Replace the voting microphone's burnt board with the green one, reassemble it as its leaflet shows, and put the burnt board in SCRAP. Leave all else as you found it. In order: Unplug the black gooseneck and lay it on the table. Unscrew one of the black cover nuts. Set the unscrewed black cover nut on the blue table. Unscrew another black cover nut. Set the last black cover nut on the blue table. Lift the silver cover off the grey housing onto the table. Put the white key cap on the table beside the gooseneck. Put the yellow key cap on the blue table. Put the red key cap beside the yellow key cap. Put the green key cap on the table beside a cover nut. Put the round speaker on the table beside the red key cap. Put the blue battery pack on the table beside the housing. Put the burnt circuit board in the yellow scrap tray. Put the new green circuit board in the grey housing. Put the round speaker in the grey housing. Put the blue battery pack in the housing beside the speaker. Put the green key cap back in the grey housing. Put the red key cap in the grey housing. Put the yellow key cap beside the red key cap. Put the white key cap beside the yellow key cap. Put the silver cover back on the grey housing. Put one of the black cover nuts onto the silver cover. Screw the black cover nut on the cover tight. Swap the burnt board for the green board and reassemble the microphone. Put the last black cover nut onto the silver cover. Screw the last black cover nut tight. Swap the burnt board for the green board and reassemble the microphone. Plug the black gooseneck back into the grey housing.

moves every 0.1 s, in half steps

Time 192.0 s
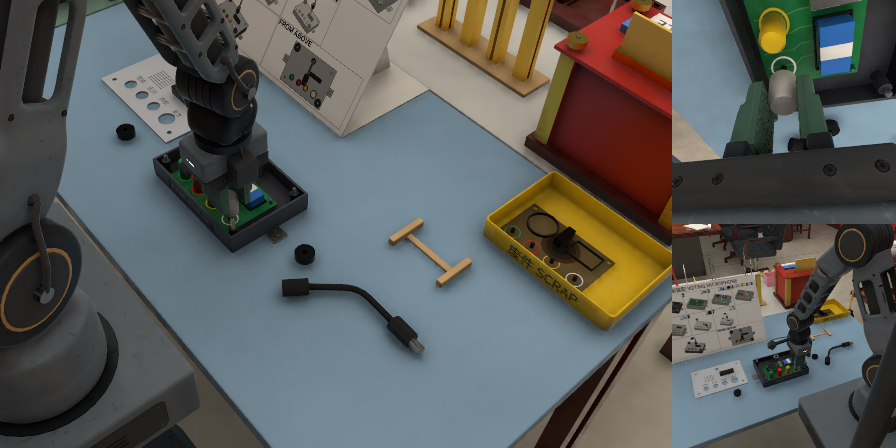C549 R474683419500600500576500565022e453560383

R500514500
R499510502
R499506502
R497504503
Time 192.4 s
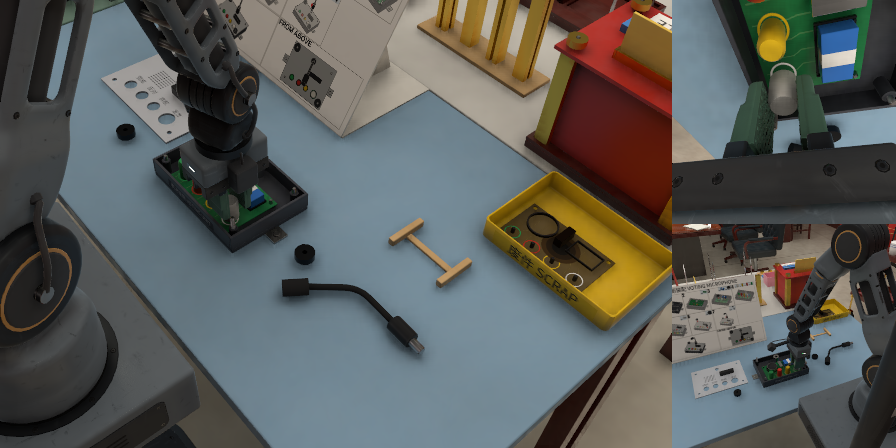C549 R474685419500600500576500565022e454561385

R497504503
R500510500
R503514499
R503510499
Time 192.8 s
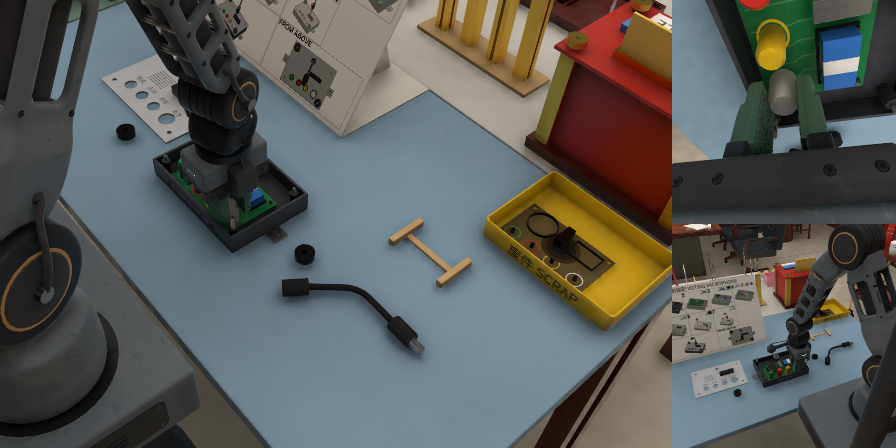C549 R474688420500600500576500565022e455562386

hold
hold
R500502500500498500516
hold
hold
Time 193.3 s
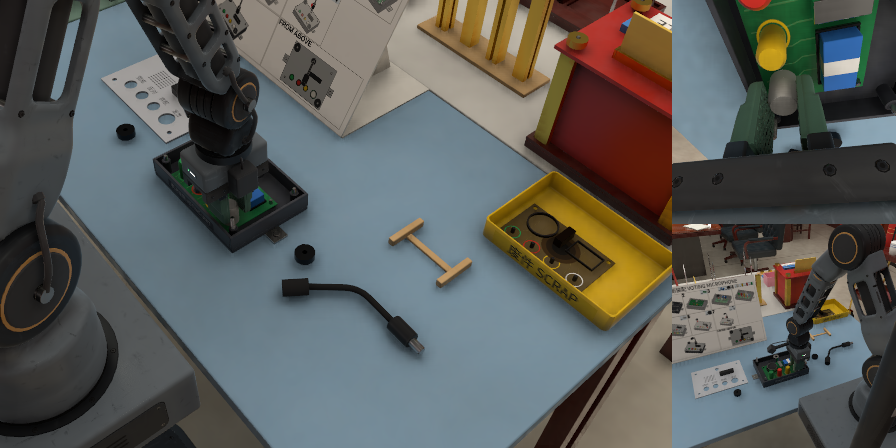C549 R474688420500600500575500566022e455562386

hold
hold
hold
R500490500
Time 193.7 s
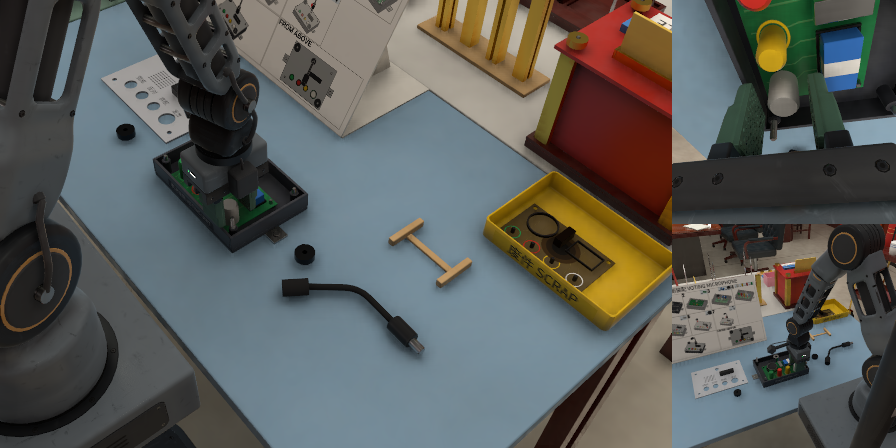C549 R474688420500600500575500566038e455563387

R500474500
R495460513
R486456537
R476464564500502500494
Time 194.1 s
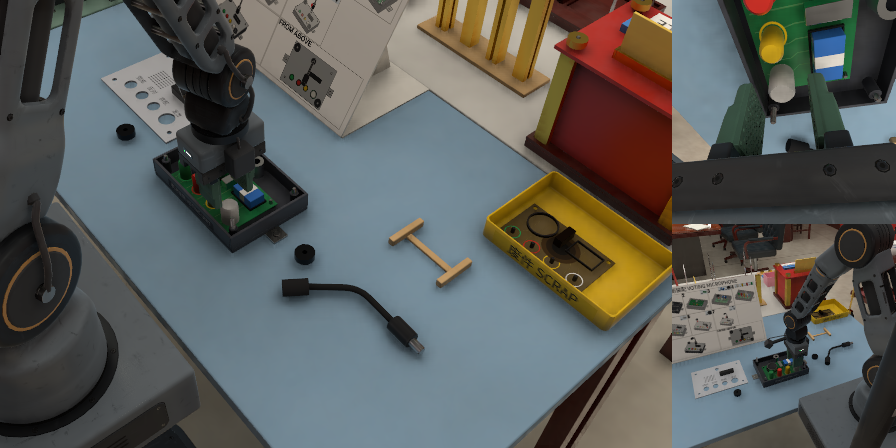C549 R472680423500600500575500566038e451560383

R470478579
R467488588
R463494593500500500504
R462498595
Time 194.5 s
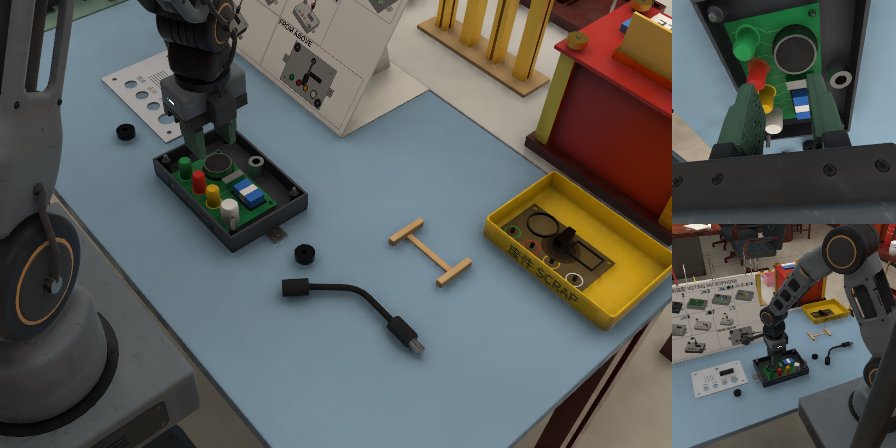C549 R465677442500600500576500565032e447563390

R463500597
R463502597
R463504597
R464506593
